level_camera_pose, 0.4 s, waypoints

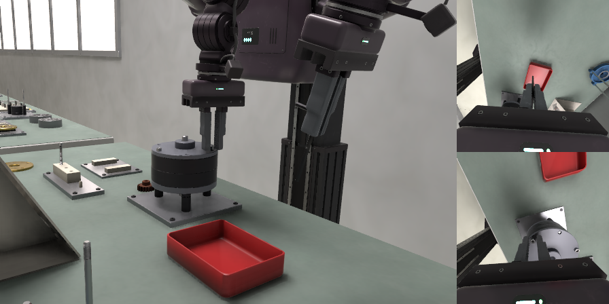R -25 157 764, 0 100 0, -87 0 -49, 16. L 108 70 483, -19 97 17, -66 0 -75, 5. Base. Camera 293, 1 22 98, 100 -4 0
R494539441500600500413500451016 L527518371481597517434500425005 B500500500

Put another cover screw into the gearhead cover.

R494539441500600501483501401016 L527518371481597517434500425000
